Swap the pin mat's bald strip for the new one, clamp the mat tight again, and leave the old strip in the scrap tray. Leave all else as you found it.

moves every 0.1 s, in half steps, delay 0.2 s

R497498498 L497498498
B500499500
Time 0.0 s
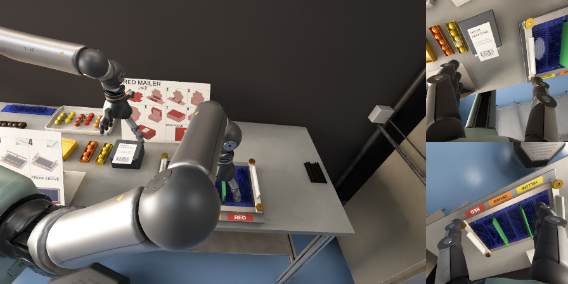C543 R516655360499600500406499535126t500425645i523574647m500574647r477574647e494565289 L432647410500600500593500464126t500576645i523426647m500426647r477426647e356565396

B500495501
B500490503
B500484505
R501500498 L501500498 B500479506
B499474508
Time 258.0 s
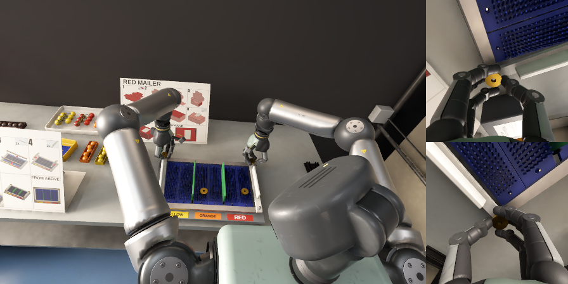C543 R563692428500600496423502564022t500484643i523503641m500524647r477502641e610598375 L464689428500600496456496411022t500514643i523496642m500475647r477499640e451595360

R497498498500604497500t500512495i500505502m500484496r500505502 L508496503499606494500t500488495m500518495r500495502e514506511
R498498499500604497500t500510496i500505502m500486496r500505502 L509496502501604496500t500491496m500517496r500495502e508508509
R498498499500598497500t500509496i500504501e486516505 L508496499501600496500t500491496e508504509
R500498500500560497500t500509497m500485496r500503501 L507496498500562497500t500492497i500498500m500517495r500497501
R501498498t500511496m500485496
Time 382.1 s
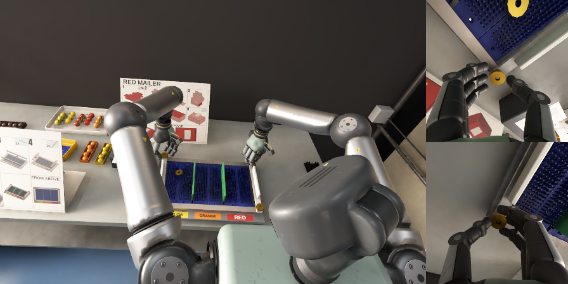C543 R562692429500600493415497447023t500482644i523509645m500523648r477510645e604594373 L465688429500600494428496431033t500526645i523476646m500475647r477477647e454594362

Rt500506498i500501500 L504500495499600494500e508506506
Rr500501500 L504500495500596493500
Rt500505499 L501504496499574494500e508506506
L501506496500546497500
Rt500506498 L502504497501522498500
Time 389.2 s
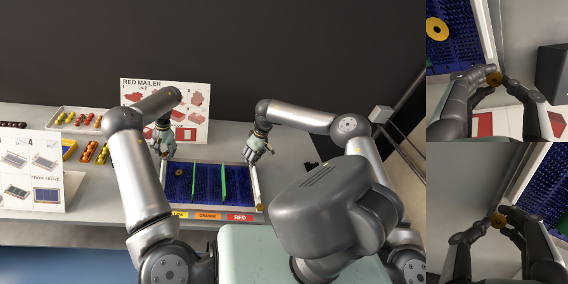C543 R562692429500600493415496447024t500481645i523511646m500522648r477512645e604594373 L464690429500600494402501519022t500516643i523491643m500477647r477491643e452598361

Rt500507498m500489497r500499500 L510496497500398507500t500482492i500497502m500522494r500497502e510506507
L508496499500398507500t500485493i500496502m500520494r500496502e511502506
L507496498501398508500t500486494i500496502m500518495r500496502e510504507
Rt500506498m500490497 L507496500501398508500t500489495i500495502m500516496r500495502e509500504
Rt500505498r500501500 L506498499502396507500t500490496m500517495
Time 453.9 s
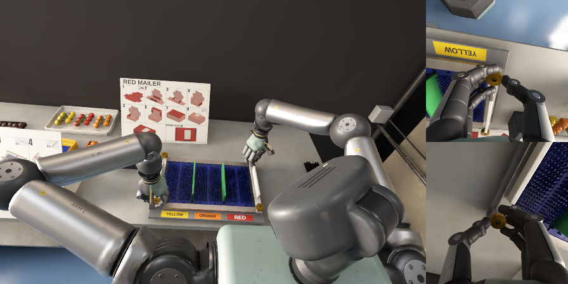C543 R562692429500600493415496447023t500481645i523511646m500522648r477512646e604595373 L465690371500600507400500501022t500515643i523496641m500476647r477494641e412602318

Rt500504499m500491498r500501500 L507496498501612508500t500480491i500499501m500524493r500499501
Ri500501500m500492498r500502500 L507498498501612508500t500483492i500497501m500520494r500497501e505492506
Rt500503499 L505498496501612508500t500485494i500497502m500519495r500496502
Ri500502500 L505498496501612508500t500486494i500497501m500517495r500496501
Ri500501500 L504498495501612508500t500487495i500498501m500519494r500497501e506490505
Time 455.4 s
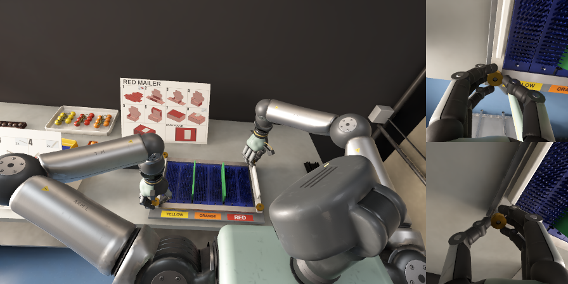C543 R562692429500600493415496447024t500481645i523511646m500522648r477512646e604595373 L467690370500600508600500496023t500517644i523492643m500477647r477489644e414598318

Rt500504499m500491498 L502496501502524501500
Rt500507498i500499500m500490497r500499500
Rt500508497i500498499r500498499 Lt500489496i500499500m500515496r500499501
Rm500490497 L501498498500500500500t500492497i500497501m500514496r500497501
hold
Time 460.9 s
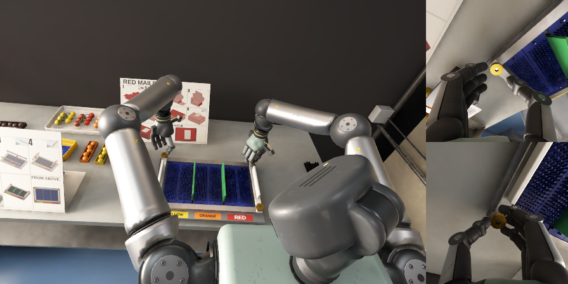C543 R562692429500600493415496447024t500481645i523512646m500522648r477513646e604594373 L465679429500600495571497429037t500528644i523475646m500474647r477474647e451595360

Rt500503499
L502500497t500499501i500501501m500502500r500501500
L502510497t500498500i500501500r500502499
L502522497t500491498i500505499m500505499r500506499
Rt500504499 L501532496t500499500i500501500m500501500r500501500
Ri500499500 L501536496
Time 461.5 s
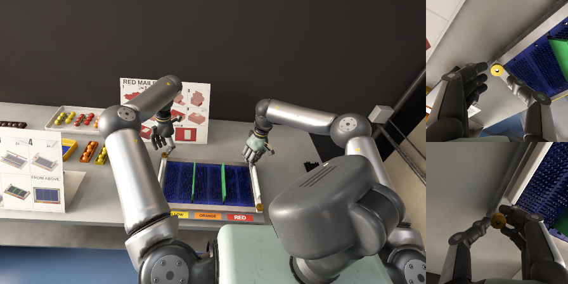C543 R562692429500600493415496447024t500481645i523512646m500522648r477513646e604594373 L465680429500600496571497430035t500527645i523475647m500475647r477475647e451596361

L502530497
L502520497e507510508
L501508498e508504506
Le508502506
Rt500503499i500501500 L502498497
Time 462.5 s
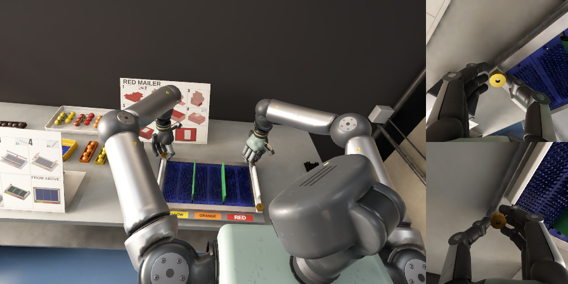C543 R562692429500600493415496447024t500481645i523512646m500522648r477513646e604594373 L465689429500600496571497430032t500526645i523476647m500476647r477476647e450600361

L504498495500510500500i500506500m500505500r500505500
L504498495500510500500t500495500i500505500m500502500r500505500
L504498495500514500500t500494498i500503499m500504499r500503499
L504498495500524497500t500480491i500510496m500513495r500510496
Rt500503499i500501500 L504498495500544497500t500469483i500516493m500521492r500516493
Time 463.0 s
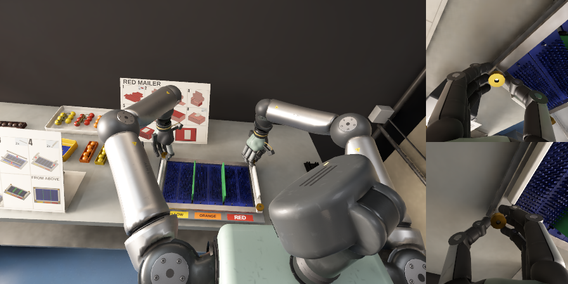C543 R562692429500600493415496447024t500481645i523512646m500522648r477513646e604594373 L465689429500600496566497425026t500522645i523482647m500479647r477482647e450600361

L502498497500566497500t500468482i500515493m500523491r500515493
Rm500493498 L500496500501586496500t500470484i500511496m500526490r500511496e518484503
L499496502499600494500t500473486i500504499m500528490r500505499
Rt500504499m500492498 L498496503499606494500t500476488i500500501m500527491r500500501
Rt500505498i500499500m500491498 L499496504499610494500t500479490i500498502m500523493r500498502
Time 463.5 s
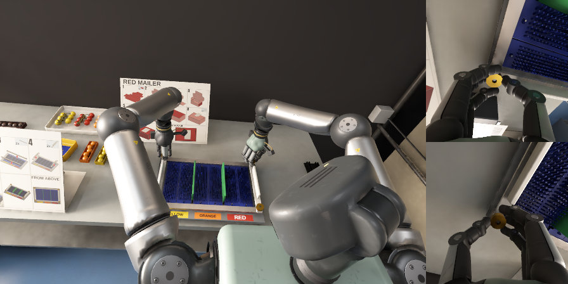C543 R562692429500600493415496447024t500480645i523512646m500522648r477513646e604594373 L465689428500600496512496401022t500516643i523499640m500476647r477499640e450597360

L502496504499610494500t500482492i500496502m500521494r500496502e513504510
L502496504499610494500t500484493i500495502m500519494r500495502e510510510
Rm500492498 L502496504499610494500t500487495i500495502m500517495r500495502
L505496504499610494500t500488495i500496502m500519494r500495502e514508511
Rm500491498 L506496502499608494500i500497501
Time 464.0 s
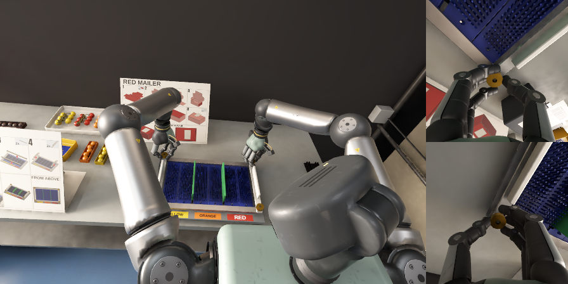C543 R562692429500600493415496447024t500481645i523512646m500522648r477513646e604594373 L464689428500600495428497431023t500517643i523497642m500476647r477497642e451595360

Rt500506498r500499499 L506498502499608494500e514502508
L506496502499608494500t500488495e513508510
Rm500491497 L506496499499602494500
L506498499500564497500t500486495i500501500m500520494r500501500e510508507
Rt500506498i500499500m500490497
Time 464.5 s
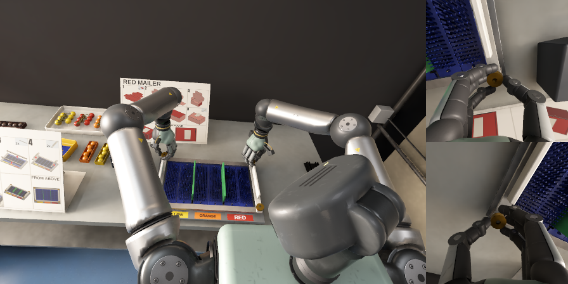C543 R562692429500600493415496447024t500481645i523512646m500522648r477512645e604594373 L464689429500600495407502536023t500517644i523492643m500477647r477492644e453595361

Rt500507497r500499500
Rt500508497 L504496498500500500500
Ri500499499 Lt500488496i500499501m500519494
Rt500507498 Lt500490497m500517495r500499501
Lt500493497m500512496
L505496496500498500500t500497499i500500499m500504499r500499500
L505496496500496500500t500500499m500499500r500500499
L506494495500490500500
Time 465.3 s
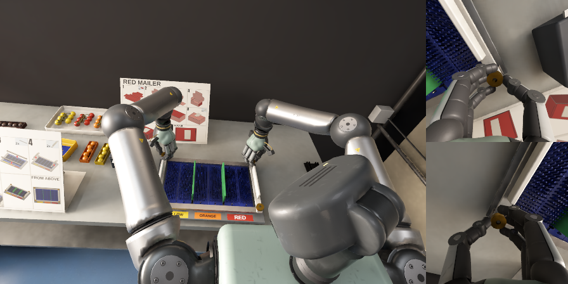C543 R562692429500600493415496447023t500481645i523510645m500522648r477511645e604594373 L465689430500600495415502552023t500518644i523492644m500477648r477492644e453595361

L506492495500484500500t500500499i500499500m500499500r500499500
L505492496500466503500i500498500m500498500r500498500
L505492496500442503500t500501500i500496501m500496500r500496501
L504494495499418504500t500504500i500490502m500495500r500490502
L501496496500402507500t500505500i500488502m500498499r500488502
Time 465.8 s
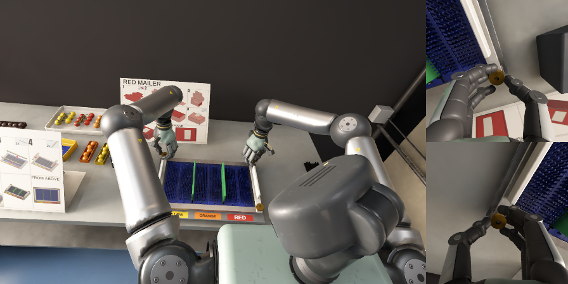C543 R562692429500600493415496447023t500481645i523510645m500522648r477511645e604594373 L465688430500600495406502534029t500522645i523491643m500475648r477491643e452596361

L502498497500394507500t500505500i500489502m500501499r500489502e505512506
L502498497501392506500i500492502m500503499e506504505
L502498497501394506500t500501500m500503499r500496501e508504506
L500498497500392507500t500499500e509502504
Rt500506498 L500498497500394507500t500498500r500498500e509500504
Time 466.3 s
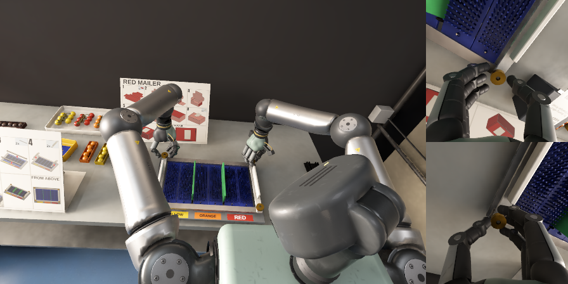C543 R562692429500600493415496447023t500481645i523510645m500522648r477511645e604594373 L466688429500600495413498452036t500527645i523479646m500473647r477479646e451599362

L501498498501392508500i500499500e508506506
L501498496502394507500r500499500e504506505
L501498496501392506500e504508505
L501498496501392506500e505508506
L502500497501398506500
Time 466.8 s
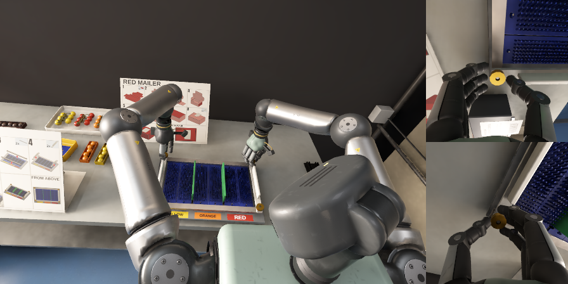C543 R562692429500600493415496447023t500481645i523510645m500522648r477511645e604594373 L465688429500600495506495400033t500526645i523476647m500475646r477476646e451599362

L502504497501422506500
L501506496500452503500
L501504496499478502500
hold
L504498498
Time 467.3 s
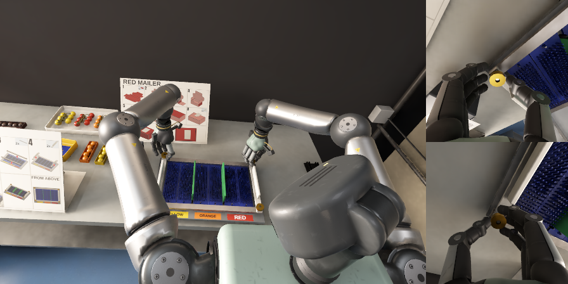C543 R562692429500600493415496447023t500481645i523510645m500522648r477511645e604594373 L465689429500600495570496429033t500526645i523476647m500475646r477476646e450602362

L502498497502500501500
hold
hold
L504498498500504500500t500498500i500502500m500501500r500501500
L505498496500508500500t500495500i500505500m500505500r500504500
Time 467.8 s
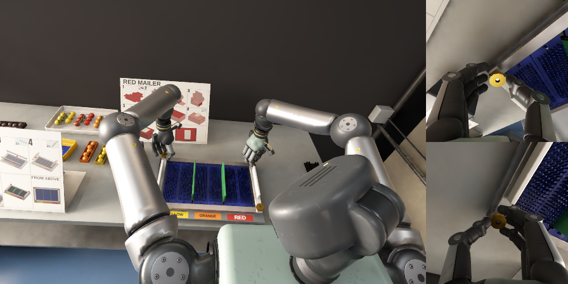C543 R562692429500600493415496447023t500481645i523510645m500522648r477511645e604594373 L465689429500600495571497430033t500526645i523476647m500475646r477476646e450602362

L504498495500510500500
L502496494501510498500t500495500i500505500m500505500r500504500
L502498494500514497500t500501500i500505500m500499500r500504500
L504498495498522499500t500501500r500504501e512494504
L504498495500544497500t500493498i500503499m500505499r500502500
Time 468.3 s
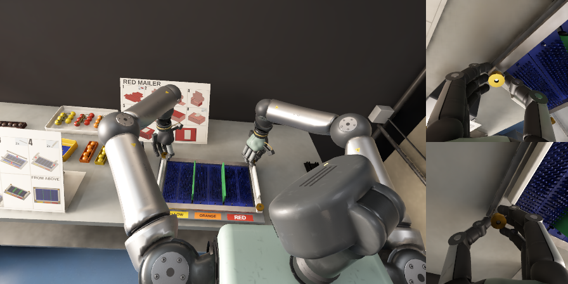C543 R562692429500600493415496447023t500481645i523510645m500522648r477511645e604594373 L465689429500600495566497425028t500523645i523481647m500477647r477480646e449602362

L502496497501566496500t500478491i500509496m500514496r500509496
L500498497501586496500t500466482i500516493m500521493r500515493
L498498499499600494500t500467480i500516493m500523491r500516493e520480503
L499496502499606494500t500469482i500511496m500524491
L499496504500606493500t500473485i500504499r500504499
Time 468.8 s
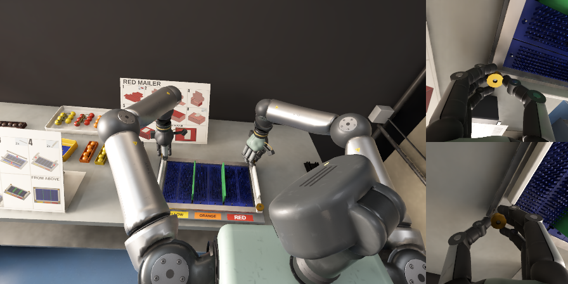C543 R562692429500600493415496447023t500481645i523510645m500522648r477511645e604594373 L465690428500600495511495401022t500516643i523494642m500477647r477492642e450599361

L501496506500610493500t500477488i500499501m500525492r500499501e515496507
L502496507500610493500t500480490i500496502m500520494r500496502
L504496505499610494500t500483493i500495503m500519495r500495503e517504511
L506496505499610494500t500485494i500495503m500520495r500495503e514510511
L506496505500608493500t500486494i500496502r500496502e514506511
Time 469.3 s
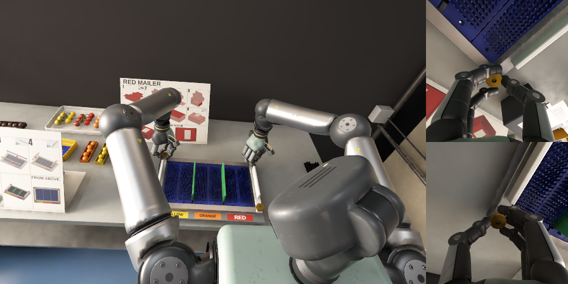C543 R562692429500600493415496447023t500481645i523510645m500522648r477511645e604595373 L464690428500600495428497431022t500515643i523499640m500475647r477497640e452595361

L508496503500610493500t500487495i500497501m500518495r500497501e514506511
L509498502499608494500t500488496i500497501m500515496r500497501e516504509
L509498502499602494500t500490496i500497501m500516495r500497501e516504509
L508498499499564494500t500490496i500497501m500515495r500497501e511506508
L507498498500522497500t500491497
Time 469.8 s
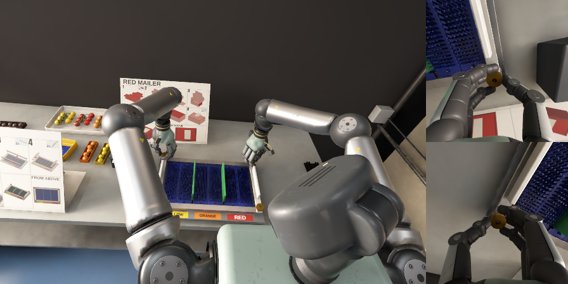C543 R562692429500600493415496447023t500481645i523510645m500522648r477511645e604594373 L464689429500600494407502536023t500516644i523493643m500476648r477491644e453595361

hold
Lt500490496
Lt500492497m500511497
L505496496500498500500t500497499m500504499
L508496496500494500500t500501500m500499500
L508494496500490500500i500499500r500499500
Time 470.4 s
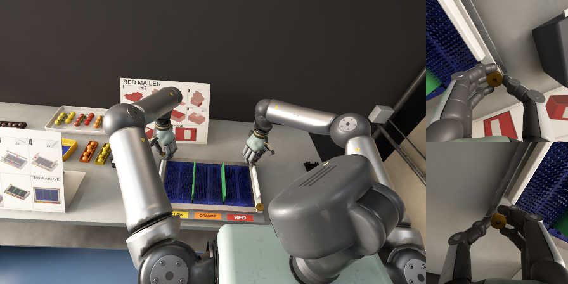C543 R562692429500600493415496447023t500481645i523510645m500522648r477511645e604594373 L464689430500600494415503553023t500517644i523491644m500476648r477489644e454595362

L508494496500484500500m500499500
L507492498500464503500t500499499i500498500m500498500r500498500
L505492496501442506500t500501499i500496500m500496500r500496500
L505492496501418506500t500504499i500490501m500495499r500491501
L504496495501400506500t500505500i500489502m500498500r500491502
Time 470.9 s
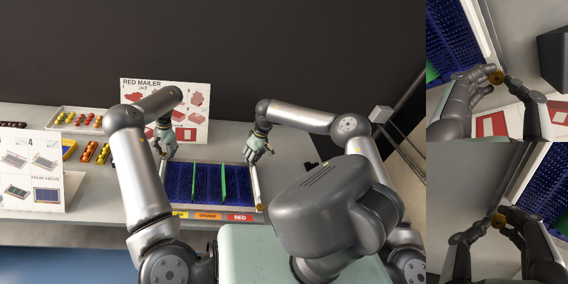C543 R562692429500600493415496447023t500481645i523510645m500522648r477511645e604594373 L465689430500600494408502540028t500521645i523490644m500475648r477488644e453595362

L502498494500392507500i500490502m500501500r500492502e506516509
L501498496500392507500t500503500m500503499r500495501e510506507
L503498500500392507500t500501500i500496501m500503499e511504506
L501498498500390507500m500503499r500498500e508508506
L500498497501392508500t500499500e508504506
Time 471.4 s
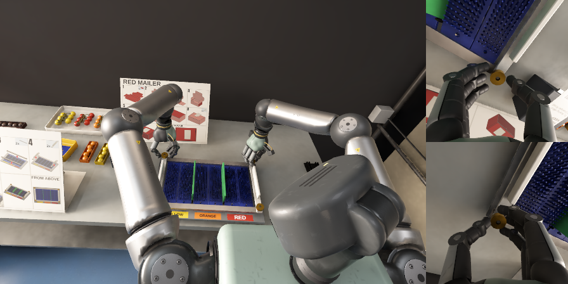C543 R562692429500600493415496447023t500481645i523510645m500522648r477511645e604594373 L466688429500600494412497452036t500526645i523478646m500473647r477478646e452599362

L500498497501396508500m500501500
L502496497500394507500e506508505
L501498496500392507500e508500503
L502498497501394508500e506500502
L502500497501398508500
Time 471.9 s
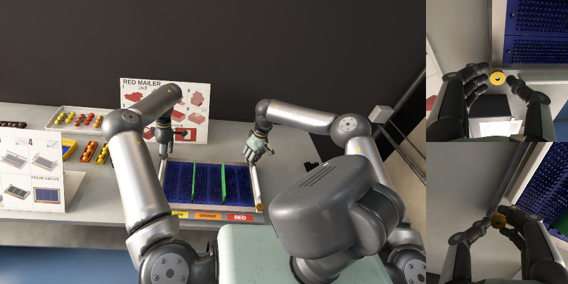C543 R562692429500600493415496447023t500481645i523510645m500522648r477511645e604594373 L465688429500600494507494400033t500526645i523476647m500476646r477476646e452600362

L501504496501422506500
L501508496500452503500
L501504496500478500500
L504498498500494500500
L504498498
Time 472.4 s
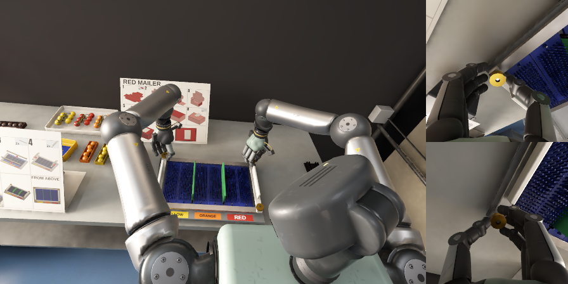C543 R562692429500600493415496447023t500481645i523510645m500522648r477511645e604594373 L465689429500600494569496428033t500526645i523476647m500476646r477476646e451602362

hold
hold
hold
L502498497500504500500t500497500i500504500m500503500r500503500
L504498495500508500500t500496500i500505500m500505500r500504500
L504496495500510500500t500496500i500505500
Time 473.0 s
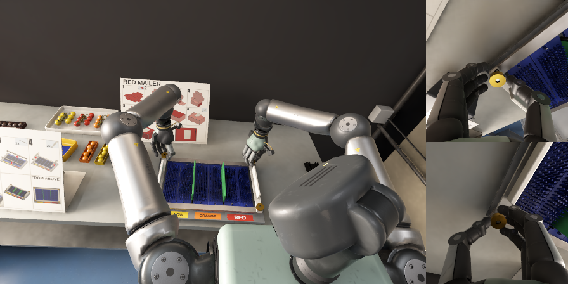C543 R562692429500600493415496447023t500481645i523510645m500522648r477511645e604594373 L465689429500600494571495430033t500526645i523476647m500476646r477476646e451602363

L504496495501510498500t500496500i500505500m500505500r500504500
L504498495501514498500t500501500i500504500m500499500r500504500
L502498494501524498500t500501500r500504500
L502498494500544497500t500493498i500503499m500505499r500502500e512490504
L502498497500566497500t500478491i500510496m500514496r500508497
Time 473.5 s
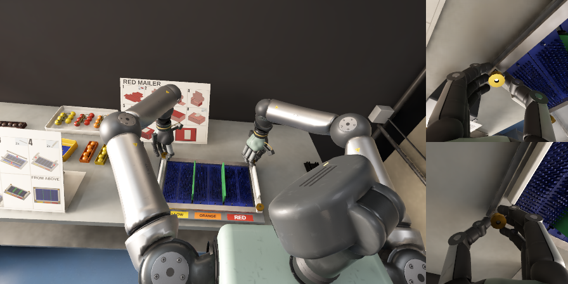C543 R562692429500600493415496447023t500481645i523510645m500522648r477511645e604594373 L465689429500600494564495423027t500523645i523483647m500478647r477481646e450602362

L502498497499586494500t500466482i500517492m500522492r500515493
L501496498500600493500t500466481i500516493m500524491r500516493
L499496502500604493500i500511495m500526490e519480502
L499496504500610493500t500472485i500504499r500504499
L501496506500608493500t500476487i500499501m500526491r500499501e520494510
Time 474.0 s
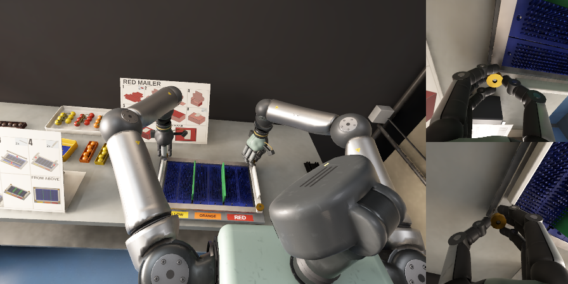C543 R562692429500600493415496447023t500481645i523510645m500522648r477511645e604594373 L465690428500600494502494400022t500516643i523498640m500476647r477495641e451598361

L502496507499610492500t500480491i500496503m500522494r500496503
L504496505499608492500t500483492i500495503m500520494r500495503e516504509
L505496504500608493500t500485494i500495503m500521494r500495503e511512511
L506496505499608492500t500487495i500496502m500520494r500496502e511512509
L508496503499610492500t500489495i500496501m500519494r500496501e516504509
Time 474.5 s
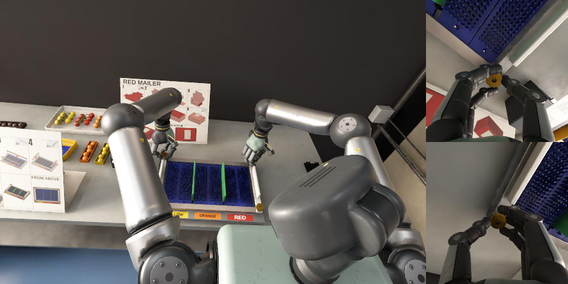C543 R562692429500600493415496447023t500481645i523510645m500522648r477511645e604594373 L464690428500600494415497448023t500516643i523499641m500475647r477496642e453595361

L509496502500610493500t500489496i500497501m500518495r500497501e514502508
L507496500500600493500t500490496i500497501m500517495r500497501e511508508
L506496499499562494500
hold
L507496498500504500500
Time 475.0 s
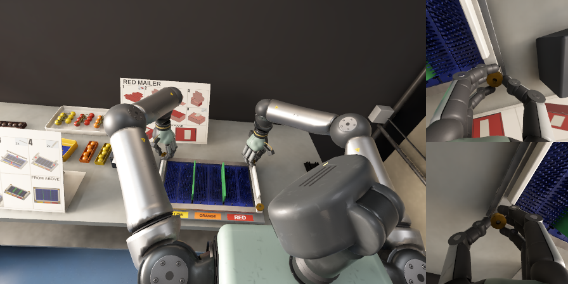C543 R562692429500600493415496447023t500481645i523510645m500522648r477511645e604594373 L464690430500600493410503544023t500517644i523494643m500476648r477491644e454596362

hold
hold
L507496498500496500500t500492497m500513496
L508494496500494500500t500497499m500504499
L508494496500492500500t500501500m500499500
